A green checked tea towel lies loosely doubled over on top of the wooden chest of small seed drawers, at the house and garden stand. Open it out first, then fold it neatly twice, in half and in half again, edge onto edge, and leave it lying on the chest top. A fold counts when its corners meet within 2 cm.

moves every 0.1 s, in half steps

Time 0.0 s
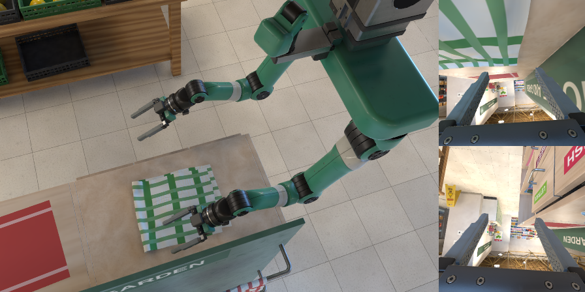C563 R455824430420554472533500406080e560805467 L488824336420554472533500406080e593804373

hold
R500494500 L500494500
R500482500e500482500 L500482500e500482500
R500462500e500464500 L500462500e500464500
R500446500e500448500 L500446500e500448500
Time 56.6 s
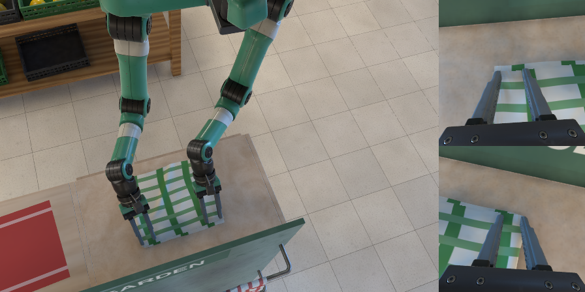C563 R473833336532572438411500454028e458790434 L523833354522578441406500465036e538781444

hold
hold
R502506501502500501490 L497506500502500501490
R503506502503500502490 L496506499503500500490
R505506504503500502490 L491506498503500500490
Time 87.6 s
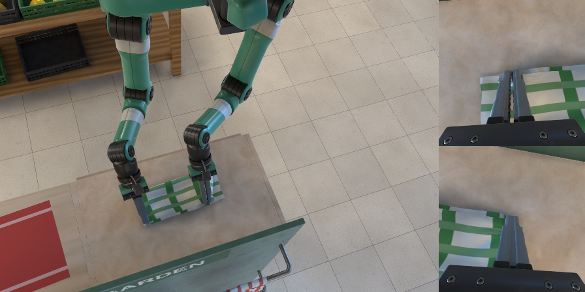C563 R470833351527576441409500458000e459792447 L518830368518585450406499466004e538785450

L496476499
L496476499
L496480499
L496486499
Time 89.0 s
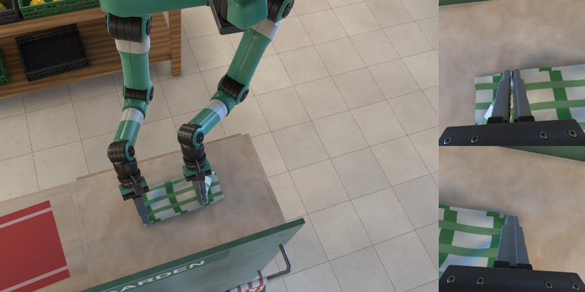C563 R470833351527576441409500458000e459792447 L514828367519585450406501466004e535782447

L475520493
L481520495
L488516496
L494514498
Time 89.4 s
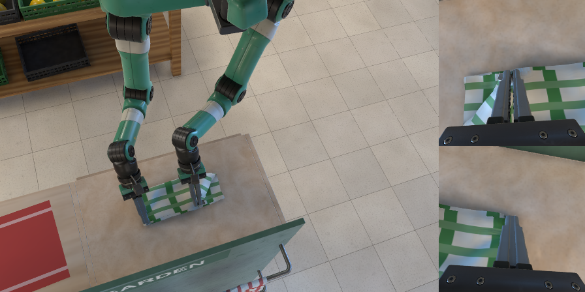C563 R470833351527576441409500458000e459792447 L510831366519585450406501466004e533781446

hold
L499508502
hold
hold
L500504503502500501510
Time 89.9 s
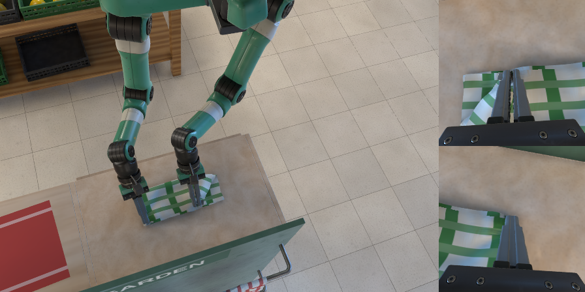C563 R470833351527576441409500458000e459792447 L510832365519584450406500466004e533781446

L502502504502500501522
L506500505
L512496504502500501514
L515498507
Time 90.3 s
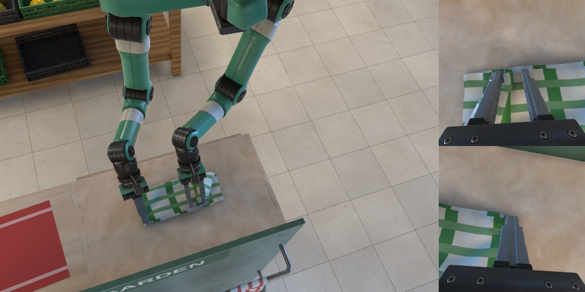C563 R470833351527576441409500458000e459792447 L510832366518585450406500466036e533781446

L516500505
L514500505
L512500504
L508500503
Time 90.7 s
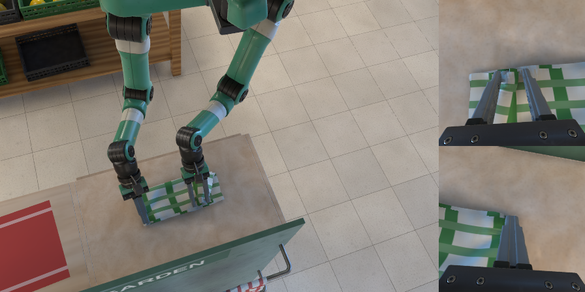C563 R470833351527576441409500458000e459792447 L513832367518585451406500466036e535782447

hold
hold
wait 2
L500500500498500499488
L499500502497500500476
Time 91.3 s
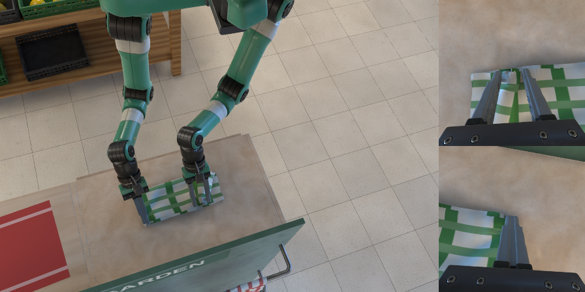C563 R470833351527576441409500458000e459792447 L513832367518585451406500466036e535783447

L497500500
L496500499500500500490
L494500498500500500494
L494500498500500500494
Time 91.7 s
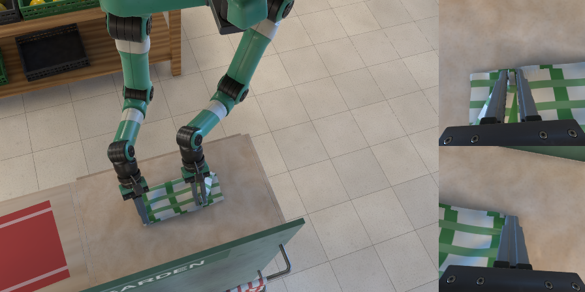C563 R470833351527576441409500458000e459792447 L513832367518585450406500466015e535783447

L496500499500500500493
L496500499
hold
hold
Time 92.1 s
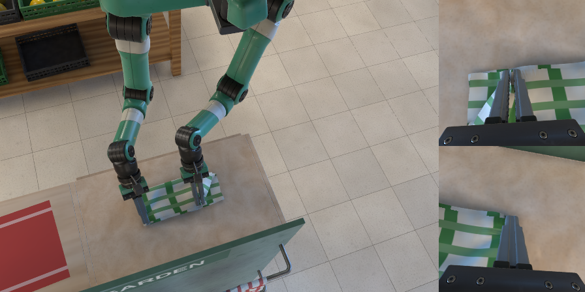C563 R470833351527576441409500458000e459792447 L512832367518585450406500466007e535782447

L499492502500504500500
L498482503500508500500
L494466505500514500500
L492454507500520500500
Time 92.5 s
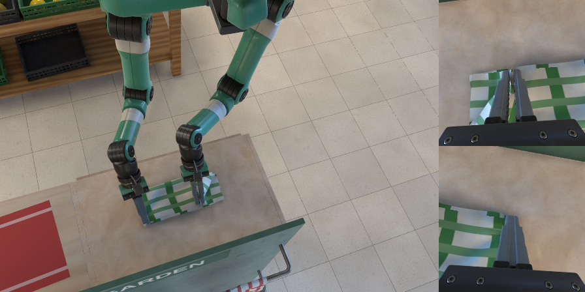C563 R470833351527576441409500458000e459792447 L512829367516585449405500470007e535783448

L491450508500524500500
L493452510500526500500
L493464510500524500500
L495476506500518500500
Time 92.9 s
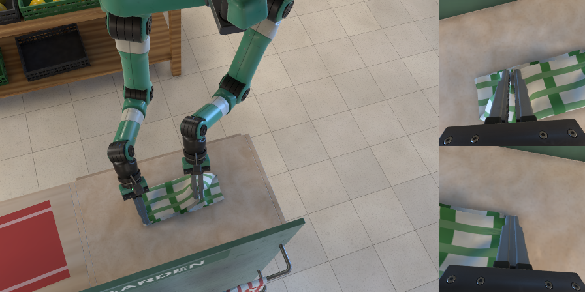C563 R470833351527576441409500458000e459792447 L510821368509585447401500483007e537784449

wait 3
L500500500
hold
hold
L493504500
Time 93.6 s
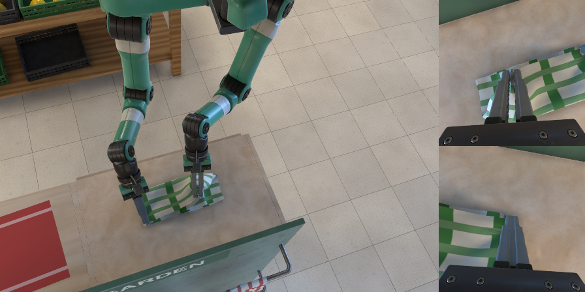C563 R470833351527576441409500458000e459792447 L510820369506585447401500488007e537784449

L487508500500502500500
L479516504
L474526508
L468532508
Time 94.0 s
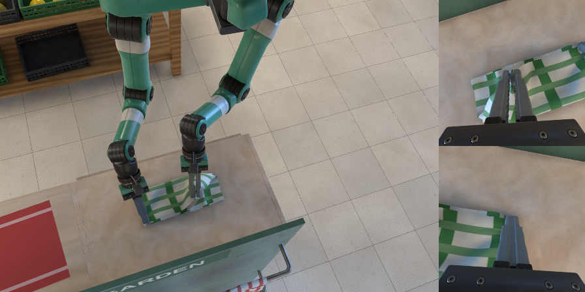C563 R470833351527576441409500458000e459792447 L507822369506585447401500488007e536784450

L467536507
L470536507
L472536506
L479530504
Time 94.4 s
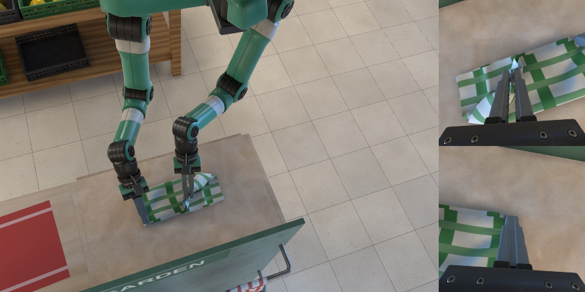C563 R470833351527576441409500458000e459792447 L502828370506585447401500488007e534784450

L486524502
hold
hold
hold
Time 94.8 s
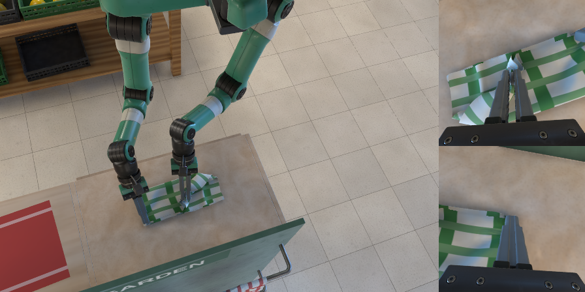C563 R470833351527576441409500458000e459792447 L500831370506585447401500488007e534783450

hold
L503502502501500498513
L505502504503500500531
L508502503
L510500503500498500534
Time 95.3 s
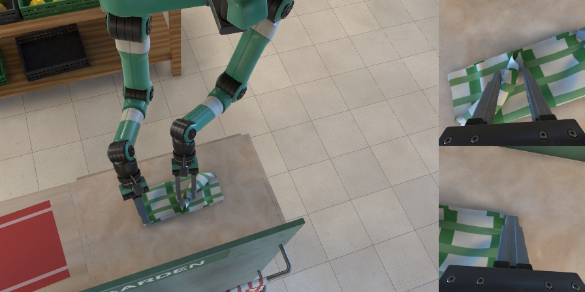C563 R470833351527576441409500458000e459792447 L501831371506585448401500488043e534783450

L516500502
L520498503500500500500
L522498504
L520498503
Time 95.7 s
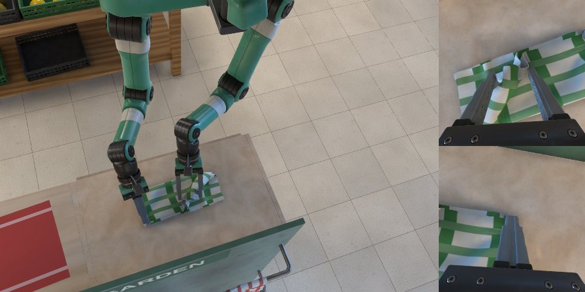C563 R470833351527576441409500458000e459792447 L504831371506585448401500488056e536784451

L516498502
L512496501
L507498500
hold
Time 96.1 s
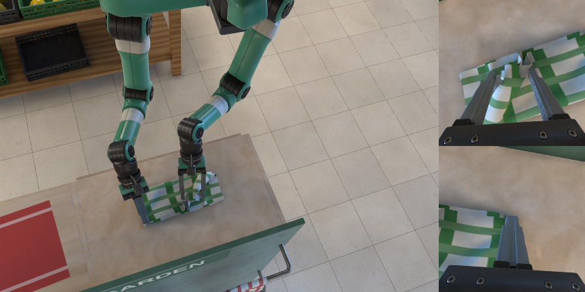C563 R470833351527576441409500458000e459792447 L506831371506585448401500488056e537785452

L502500501
hold
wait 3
L500488500501496498500
L502476497503490500503
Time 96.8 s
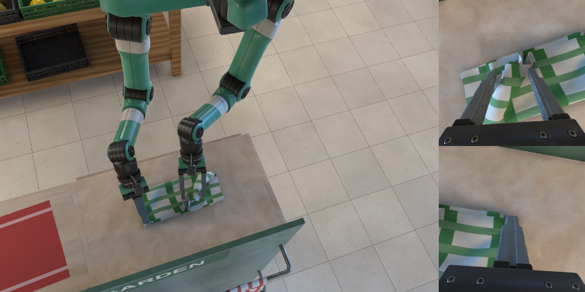C563 R470833351527576441409500458000e459792447 L507830372507585448401501487056e537785452

L505466486508480499500
L512464474512472497514
L522472449515466497500
L531482430515464497507
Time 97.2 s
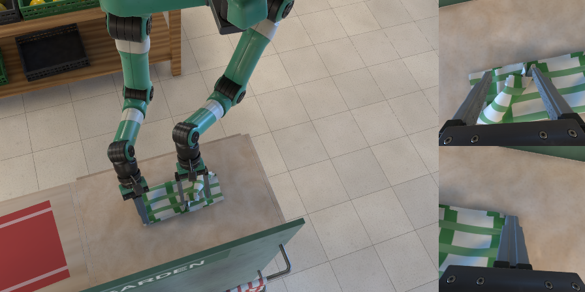C563 R470833351527576441409500458000e459792447 L509825366516588456404503472076e532780444

L537498420515462497500
L534510426515464497500
L527514442512472497500
L519514462508480499500
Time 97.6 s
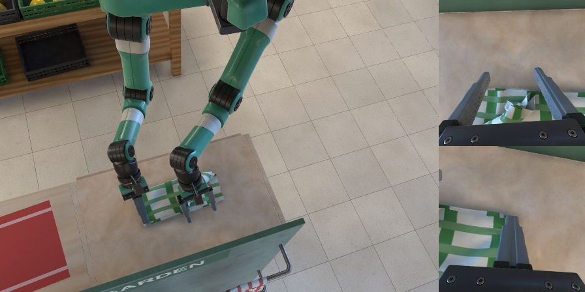C563 R470833351527576441409500458000e459792447 L514826354525591468411508454077e528766428

L510510480
hold
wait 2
L500500500
hold
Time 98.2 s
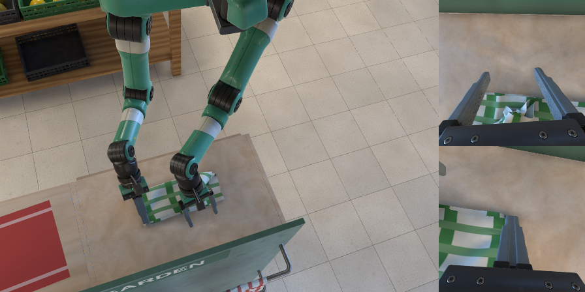C563 R470833351527576441409500458000e459792447 L515827353526592469413508452077e527761424

R500500500 L505496504500502500500
R500494500 L513490513497504500500
R500484500500500500533 L525484527493508502493
R502476501 L536478542489514501500
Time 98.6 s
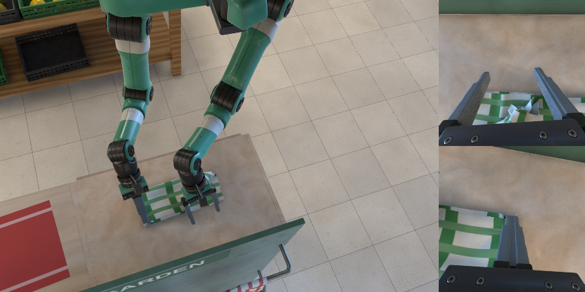C563 R470831351527576441409500458002e459792447 L517825355524591466411507454075e529766427

R505470504500500500540 L542478560486518502488
R510470510500500500540 L540484576483522502500
R513474515500500500540 L531494582485520503500
R513482515 L519500570488516503500
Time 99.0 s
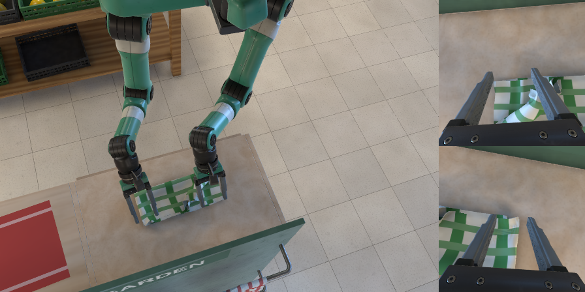C563 R471827352527576441409500458059e459792447 L523822367518588456407501464065e538781443

R510488513 L509504550492512501500
R507494508
L501502511
hold
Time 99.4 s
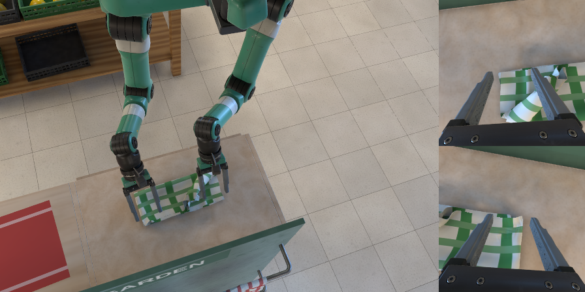C563 R472826354527576441409500458063e460792449 L524823371516587453405500468065e541786451

hold
R496510495500500500484
R493520490500500500482
R489528489
R489530491500500500494
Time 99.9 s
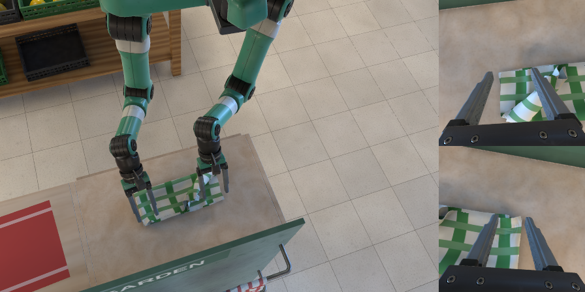C563 R471828352527576441409500458045e459792448 L524823372516587453405500468065e541786451

R494526495
R497520498
hold
hold
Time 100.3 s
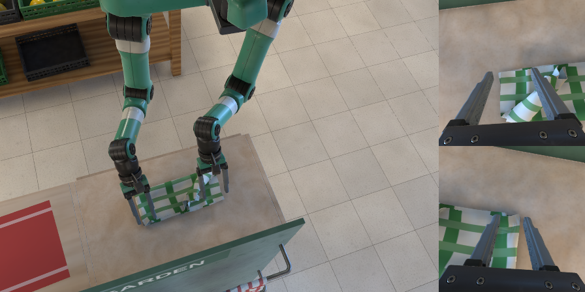C563 R471832352527576441409500458040e459792448 L524823372516587453405500468065e541786451

hold
R500500500500500500482
hold
hold
hold
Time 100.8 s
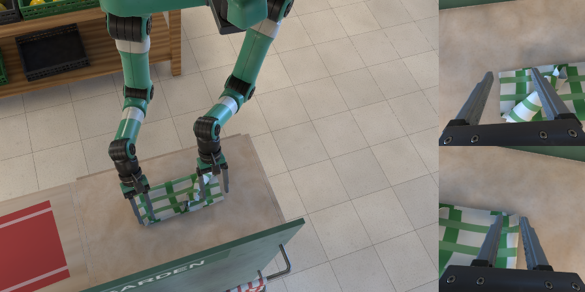C563 R470832352527576441409500458023e459792448 L524823372516587453405500468065e541786451

hold
hold
R500500500500500500490
R500500500500500500490
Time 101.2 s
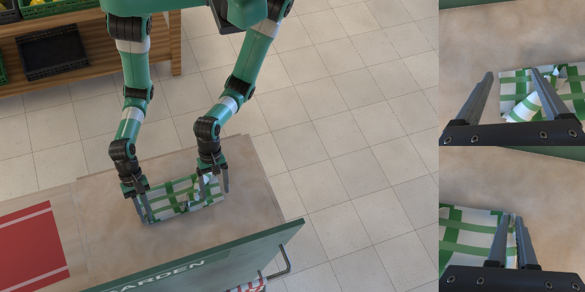C563 R470832352527576441409500458012e459792448 L524823372516587453405500468065e541786451

R500500500500500500494
R500500500500500500494
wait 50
R500500503
R501494508502498501500
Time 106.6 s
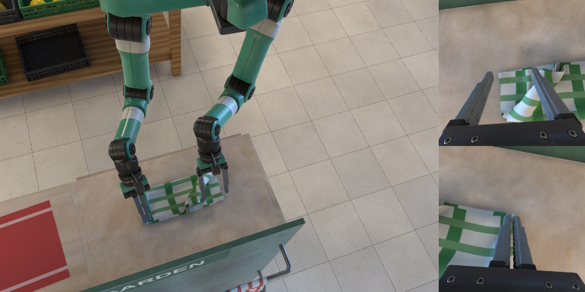C563 R470832352528576441409500458003e459792448 L524823371516587453405500468065e541786451

R504484518502494501500
R508472539500490500500
R511466561500486500500
R512476583500482500500
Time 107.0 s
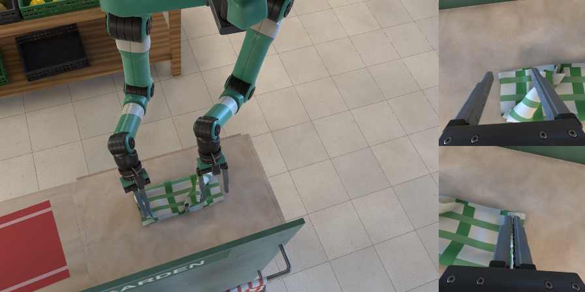C563 R472828357530576442411500454003e460792452 L524823371516587453405500468065e541786451

R515490589500482500511
R515506579500486500500
R514516561500490500531
R509514535
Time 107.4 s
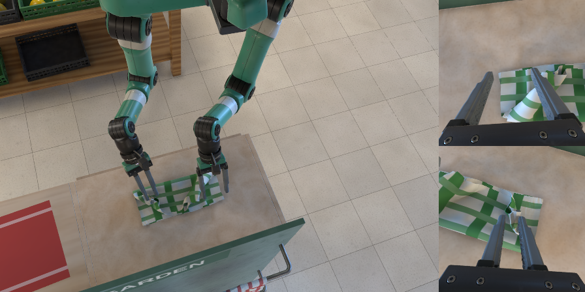C563 R474827371534576445415500447029e462791463 L524823372516587453405500468065e541786451

R505504516500498500515
R502486501
R500472487501502498512
R497462458500506500500
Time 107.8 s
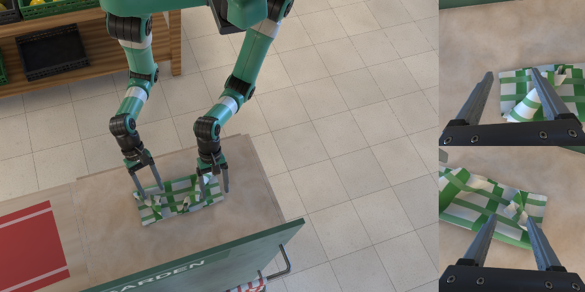C563 R474826372535576445416500446055e462791464 L524823372516587453405500468065e541786451

R496462429500512500507
R495474411500516500500
R494492410500516500500
R492504431500514500500
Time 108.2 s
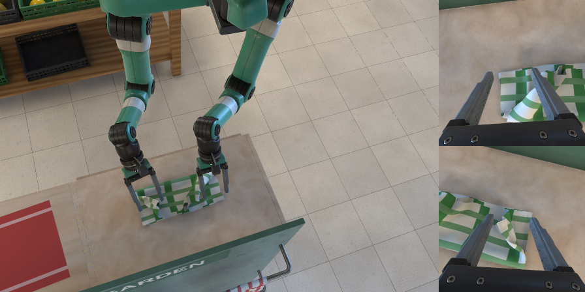C563 R474822359531576443412500453062e460792452 L524823372516587453405500468065e541786451

R494510455500510500500
hold
R499504492
hold
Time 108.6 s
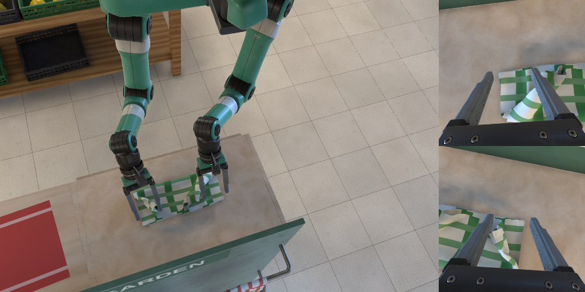C563 R473823354528576442410500456062e459792447 L524823372516587453405500468065e541786451

hold
hold
hold
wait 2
R492514501500502500490
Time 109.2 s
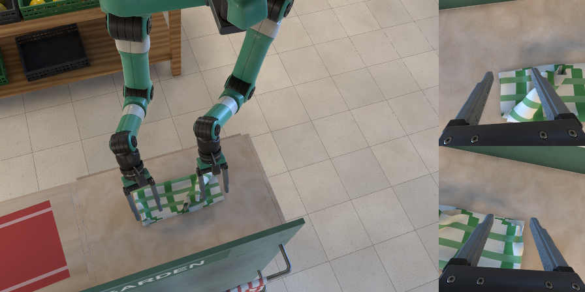C563 R473823354528576442410500457062e459792447 L524823372516587453405500468065e541786451

R482528504500502500484
R476540505
R478542506500500500489
R485536503
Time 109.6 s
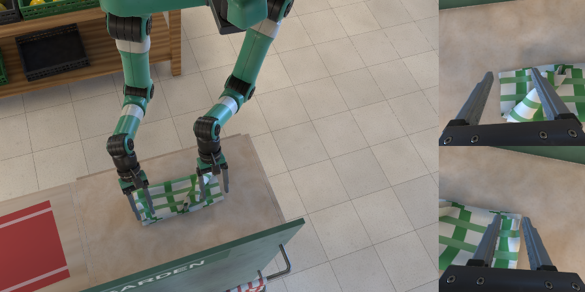C563 R469829354528576442410500457036e459792449 L524823372516587453405500468065e541786451

R490526503
R496514499
hold
hold
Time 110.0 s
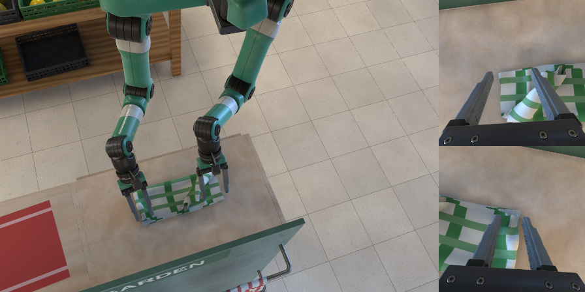C563 R469832354528576442410500457036e460792450 L524823372516587453405500468065e541786451

R500500500500500500482
hold
hold
R498500499
R498500499500500500491
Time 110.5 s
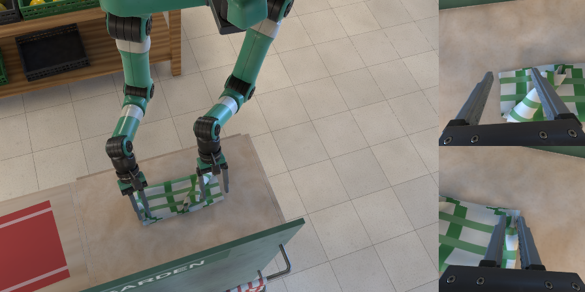C563 R469832354528576442410500457018e460792450 L524823372516587453405500468065e541786451

R498500499500500500491
R498500499500500500495
hold
hold
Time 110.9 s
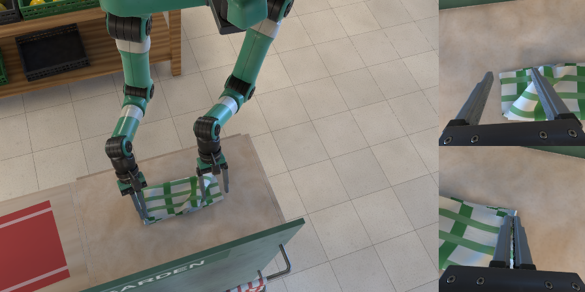C563 R468832354528576442410500457003e459792449 L524823372516587453405500468065e541786451

hold
hold
R499500502500500500490
R499496502
R499484504496500499500
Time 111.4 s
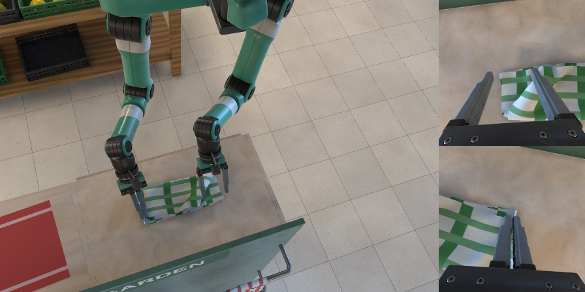C563 R468831354528576441410500457003e459792449 L524823372516587453405500468065e541786451

R497468510494500498500
R495442526491500495500
R489420544488500493500
R483408568483500492500
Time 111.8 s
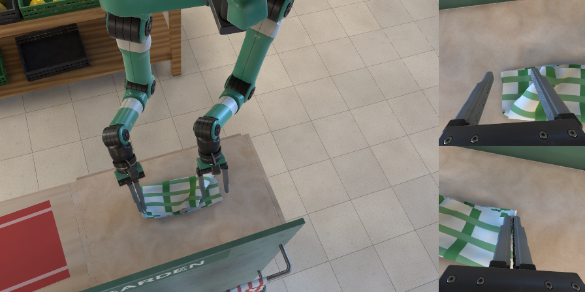C563 R467822359530572437410500457003e460792454 L524823371516587453405500468065e541786451

R477412589483500492500
R470430608483498492500
R466452620486498492500
R466482623486500492500
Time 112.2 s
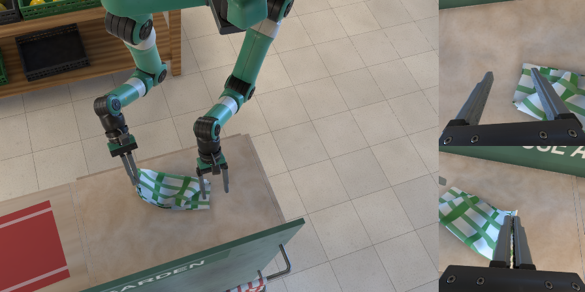C563 R462810377533564431410500457003e468790467 L524823372516587453405500468065e541786451

R468506617488500493500
R473534608489500494500
R474554596491500495500
R482566579492500497500
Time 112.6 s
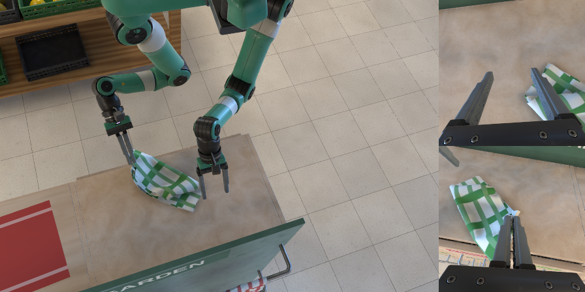C563 R457816395535559427410500457003e488785464 L524823372516587453405500468065e541786451

R488566559492500497500
R495550536
hold
hold
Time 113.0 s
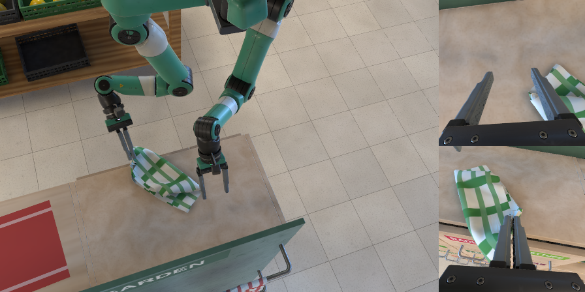C563 R456824401535556425410500457003e492785454 L524823372516587453405500468065e541786451

R499504502
hold
hold
R498492493500498500500 L507498500498498499500
R498482483500494500500 L517496501
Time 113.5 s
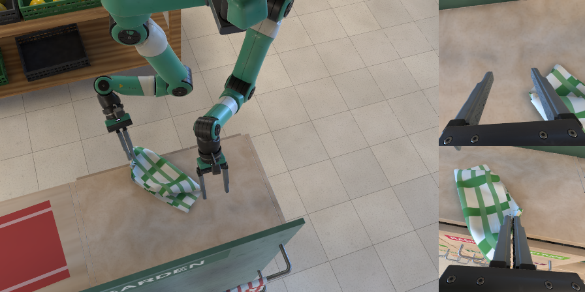C563 R455823401536556426410500457003e492785454 L525823372516587453405500468065e541786451

R495462464498490499500 L536490500496496499500
R496444446494488498500 L552486497494494498500
R501426430492484497500 L568482497492492497500
R510414422489480494500 L577480498492490497500
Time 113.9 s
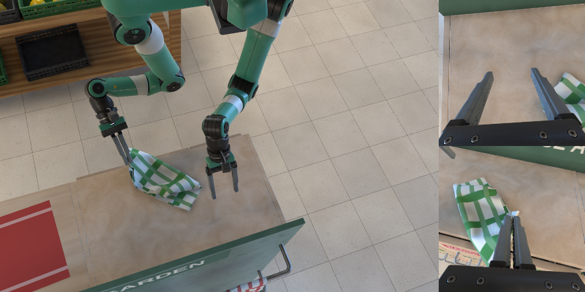C563 R455814392542555428414500450003e484788460 L533820371519585450406500465065e544787453

R522406419489478491500 L582478498491490495500
R532404419489476491500 L584478499491490495500
R542404422489476491500 L585478497491490495500
R552406426489474491500 L585478497491490495500
